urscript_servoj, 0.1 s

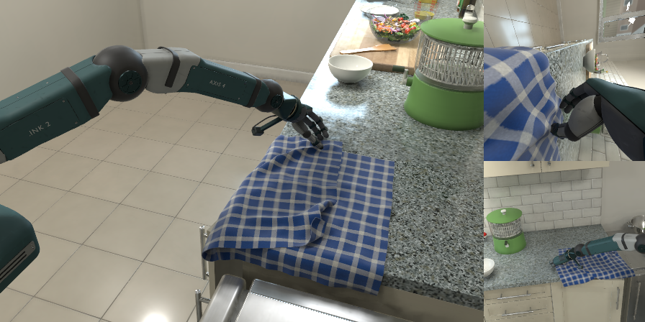R joints 36 66 51 9 -55, 717 -502 927, 7 -66 -75, 100 8 2, 33, tips 15 23 124, 21 71 126, 4 71 126. Torso joints 631. Camera -310 -640 1523, 79 27 -55, 33 -94 1
servoj([0.6298, 1.1462, 0.8983, 0.1565, -0.9561])
rq_move(166)
set_thumb([0.015, 0.023, 0.124])
set_index([0.021, 0.071, 0.126])
set_middle([0.004, 0.071, 0.126])
set_torso([0.631])

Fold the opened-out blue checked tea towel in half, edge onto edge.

servoj([0.6318, 1.1366, 0.9197, 0.1464, -0.9568])
rq_move(195)
set_thumb([0.015, 0.028, 0.125])
set_index([0.021, 0.065, 0.126])
set_middle([0.004, 0.065, 0.126])
